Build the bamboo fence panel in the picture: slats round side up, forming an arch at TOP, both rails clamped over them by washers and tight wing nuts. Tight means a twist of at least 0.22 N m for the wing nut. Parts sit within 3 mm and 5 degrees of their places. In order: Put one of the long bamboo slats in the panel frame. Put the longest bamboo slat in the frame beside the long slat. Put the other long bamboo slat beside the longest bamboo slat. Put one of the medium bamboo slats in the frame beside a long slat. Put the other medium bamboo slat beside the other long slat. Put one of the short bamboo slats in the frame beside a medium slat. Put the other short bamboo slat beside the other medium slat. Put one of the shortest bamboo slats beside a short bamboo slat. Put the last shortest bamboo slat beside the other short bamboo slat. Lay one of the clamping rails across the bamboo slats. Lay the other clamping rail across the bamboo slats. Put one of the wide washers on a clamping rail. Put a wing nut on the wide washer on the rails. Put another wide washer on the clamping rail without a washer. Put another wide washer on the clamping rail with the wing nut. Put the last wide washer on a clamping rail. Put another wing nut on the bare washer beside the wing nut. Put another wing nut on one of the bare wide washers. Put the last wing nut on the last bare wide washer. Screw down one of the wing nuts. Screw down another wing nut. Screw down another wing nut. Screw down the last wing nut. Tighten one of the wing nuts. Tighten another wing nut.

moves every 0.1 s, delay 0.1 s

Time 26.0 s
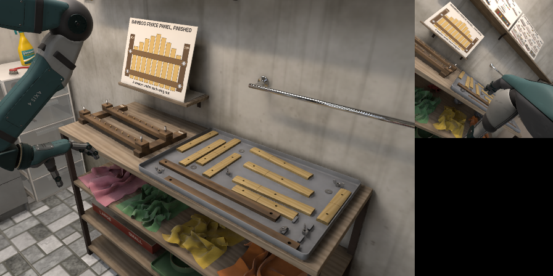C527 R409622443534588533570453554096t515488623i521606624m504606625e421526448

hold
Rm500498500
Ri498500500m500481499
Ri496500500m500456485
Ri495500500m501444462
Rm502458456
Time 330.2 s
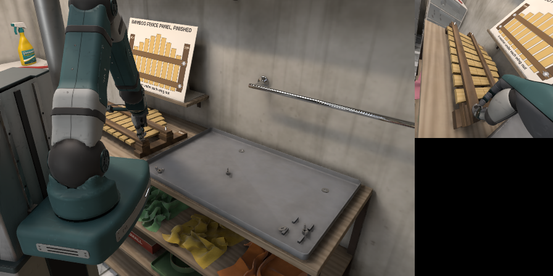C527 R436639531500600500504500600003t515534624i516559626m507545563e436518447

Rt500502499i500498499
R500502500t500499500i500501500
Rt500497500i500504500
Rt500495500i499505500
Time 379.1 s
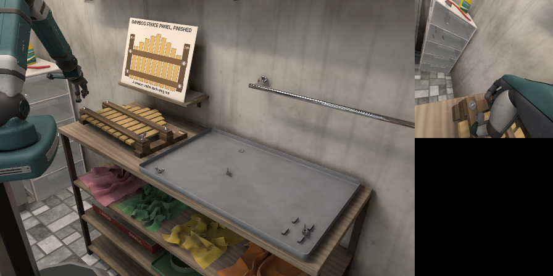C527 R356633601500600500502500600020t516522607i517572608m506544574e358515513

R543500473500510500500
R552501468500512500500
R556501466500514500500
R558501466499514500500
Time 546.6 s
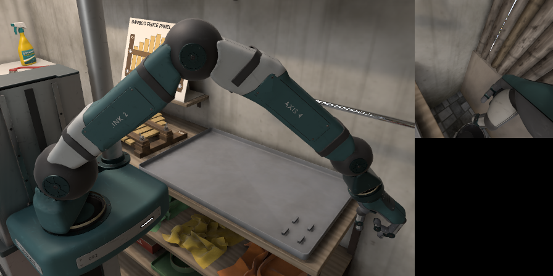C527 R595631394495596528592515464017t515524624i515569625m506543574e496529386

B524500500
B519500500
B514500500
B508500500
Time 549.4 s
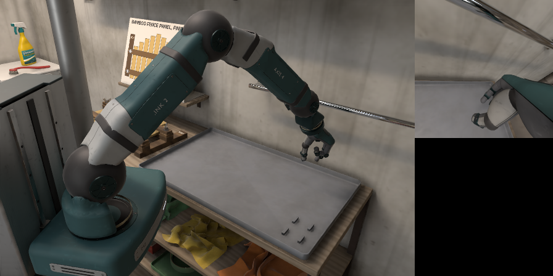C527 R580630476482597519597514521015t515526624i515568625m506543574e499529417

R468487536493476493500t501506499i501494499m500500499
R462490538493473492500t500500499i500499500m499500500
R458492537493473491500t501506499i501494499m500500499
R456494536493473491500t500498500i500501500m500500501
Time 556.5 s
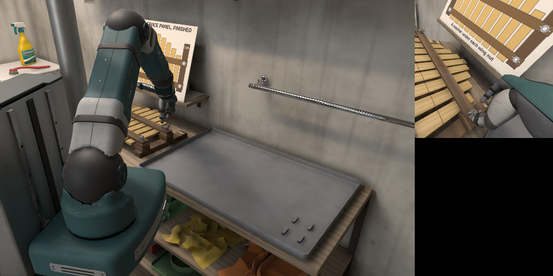C527 R456631552480598504536503593017t515525625i515569626m506543575e452531448

hold
R500490500
R500482500
R500484499
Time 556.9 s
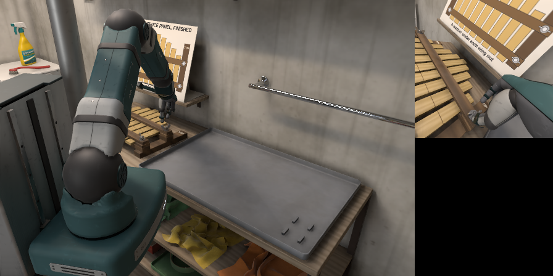C527 R456630553480598504536503593017t515525625i515569626m506543575e452531448

hold
hold
hold
Rt504501500i500503500
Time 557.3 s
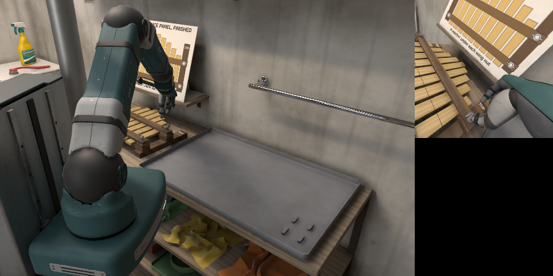C527 R456626552480598504536503593017t515525625i515569626m506543575e452529446

Rt528515497i500519500m499501514
Rt548535485i501549491m497531546
Rt547553468i505561479m496583544
Rt521560457i510552473m498601515
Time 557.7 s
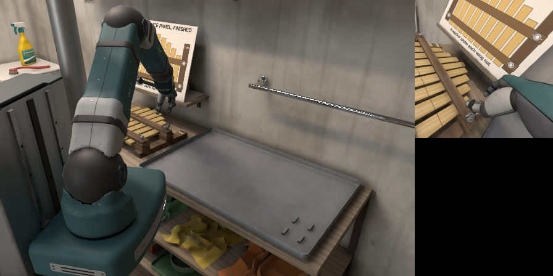C527 R456626552480598504536503593018t553544619i515602623m505554608e452529447

Rt496549462i509526482m501577486
Rt488530476i507510492
R501498503t495510491i503504497m501514490
Rt496498504i502496504m501487506
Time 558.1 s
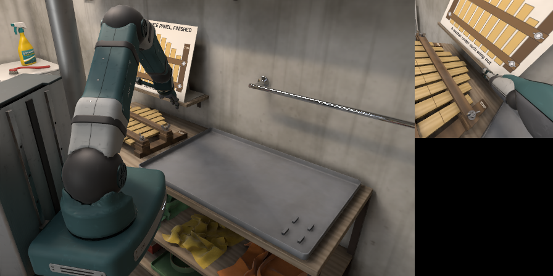C527 R456627551480598504536504593020t561601575i525637605m504636617e452529447

Rt492489514i502488509m501432503
Rt483483518i503481513m502405466
Rt476481515i503482511m501424444
Rt480488507m501469448
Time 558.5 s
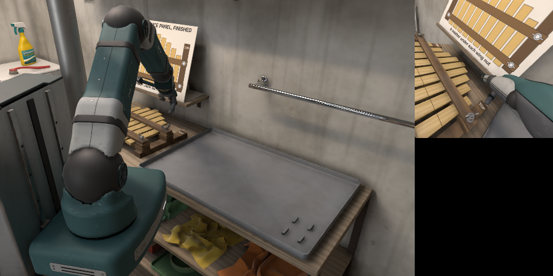C527 R456626553480598504536503593000t549589591i528622615m505552606e452529447

Rt488493502i500491504
Rm500500493
Rt499498500m500501495
R500500495499498499500t500498500m500501496
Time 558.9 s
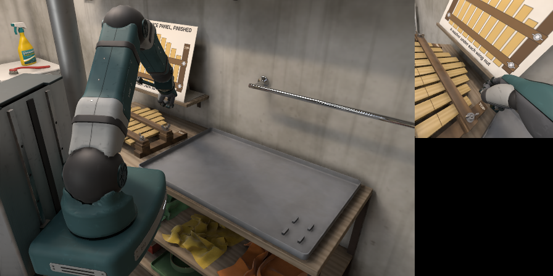C527 R456626553480598504536503593000t533580594i529611621m505539568e452529447

R501500487497495496500
R502501477495491494500
R502503469493487492500
R502505467492486491500
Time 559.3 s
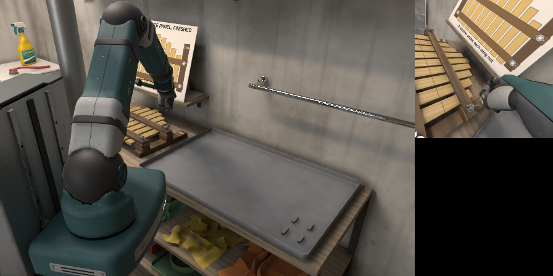C527 R457627548485599500530505595000t533578594i529610621m505540564e452527444

R502507469492487492500
R502509477494490495500
R501511485496494497500
R501510492497497498500
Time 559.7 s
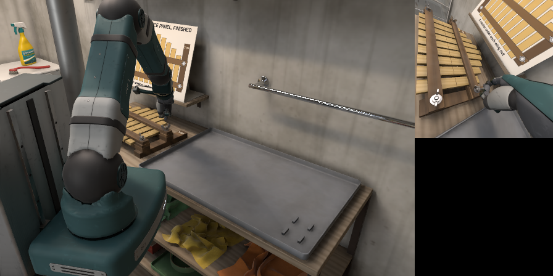C527 R458630534497599488512512598000t533578595i529610621m505540564e452523440

hold
hold
R500499500500500500500
hold
R500503500
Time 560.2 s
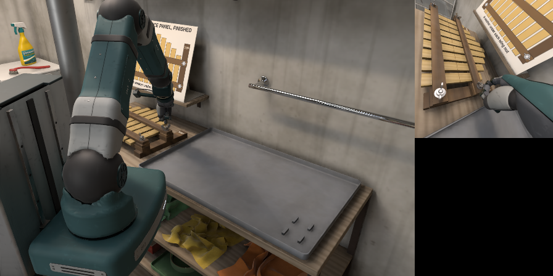C527 R459632533498599486511514598000t533578595i529610621m505540564e452523441

R499510500
R499515500
R500515500
R498510499501499500500
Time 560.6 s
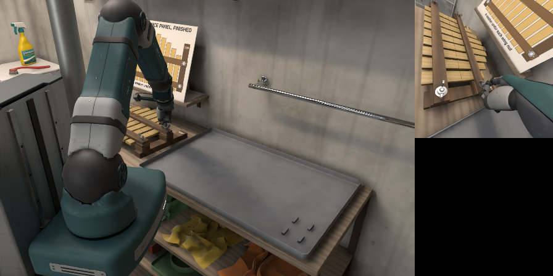C527 R458636533498599486511514598000t533578595i529610621m505540564e452525442

R494505499
R491503500500498500500
R491501504500498500500
R492500507500498500500
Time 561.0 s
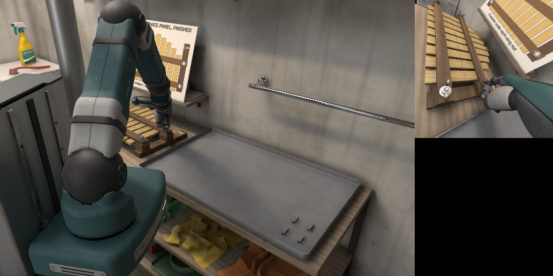C527 R456639533499599486509514599000t533578595i529610621m505540564e452526444

R493500509
R495500510500499500500
R497500511
R499500512i502504499
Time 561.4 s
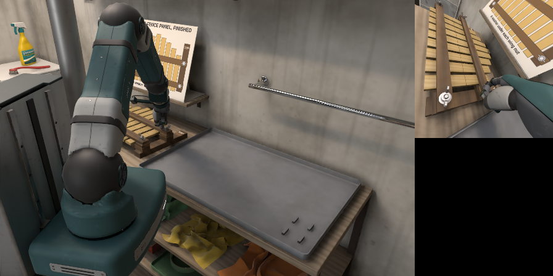C527 R454639536499599486507514599000t533578595i527607622m505540564e451528445

R501500511i502505498
R505499509i502506498
R508499505501501500500
R508500503i500504498
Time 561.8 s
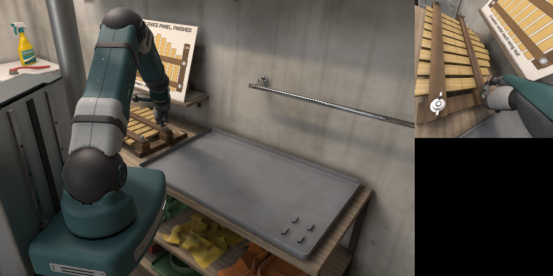C527 R455639540499599486507514599000t533578595i530609622m505540564e451530448

R504500501500501500500i499503499
R501499500i498503499
R499496499i497503499
R498492498
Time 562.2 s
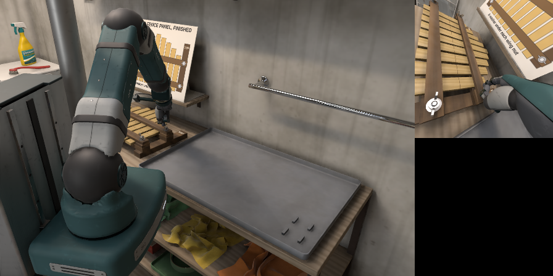C527 R456639541499599486508514599000t533578595i530611621m505540564e452531448

R498487498
R499483498500500500500i498500500
R500480498i500498501
R500484499i501497501
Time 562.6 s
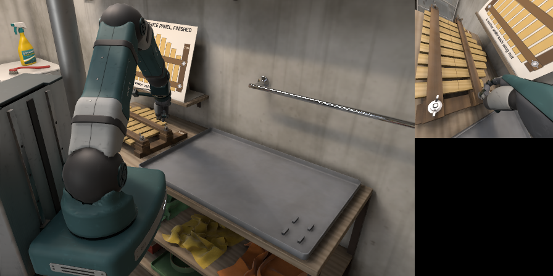C527 R455634540499599486508514599000t533578595i528613620m505540564e451528446

R500492500
R500498500
hold
hold
Rt500498502i499500500
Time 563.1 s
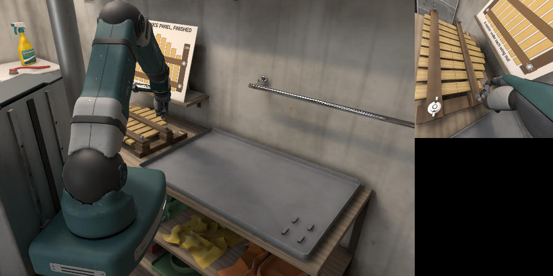C527 R455630540499599486508514599000t533578595i529610621m505540564e451526444

Rt499485515i496499501m500500501
Rt493453531i491498502m500501505
Rt487426528i490496502m501501506
Rt487432516i492496502m501502508
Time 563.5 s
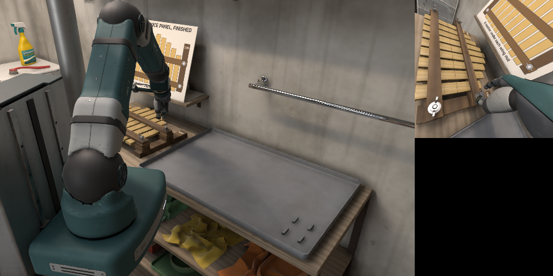C527 R455630540499599486508514599000t532563610i525610622m505540566e451526444

Rt488449500i495497501m501503506
Ri497499500m500502504
hold
hold
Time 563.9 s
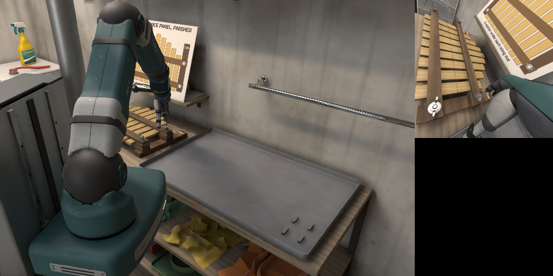C527 R455630540499599486508514599067t517492624i516606624m507543574e451526444

R499500503501494497500t499515501i499491501
R499500505501487493500i499488500
R498500508501480489500t500514501
R498500509501476487500t500510500
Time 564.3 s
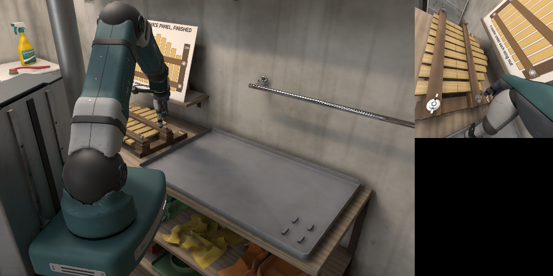C527 R455630542507599487497513599050t515502625i515591627m506543574e451527445

R498501509501475486500t500511500i501493499
R498501509502475486500t500511499i501487500
R497502509502474485500t500510499i501487500
R497502509502474485500t500509500i500488500
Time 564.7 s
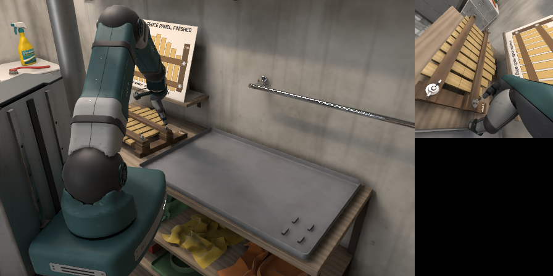C527 R455630546530595496465515592033t515514624i515581625m506543574e449529447

R498503509502475485500t500509500i500488500
R499504508502476485500t500508500i500489500
R499504507502478486500t500509500i500496500
R499504506501481488500t500502500i500496500
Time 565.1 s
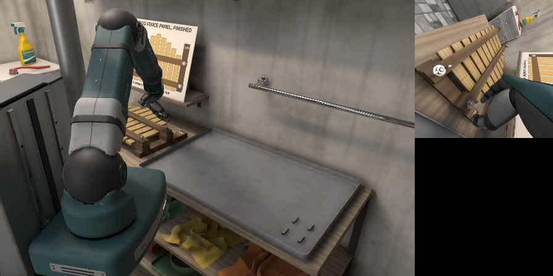C527 R455631550548587513438523575016t515524624i516567625m506543574e448531448

R499505504501486491500t500503500
R499506503501490494500
R500504501501495497500t501510498i501490498m500500498
Rt500503499i500497499m500501500
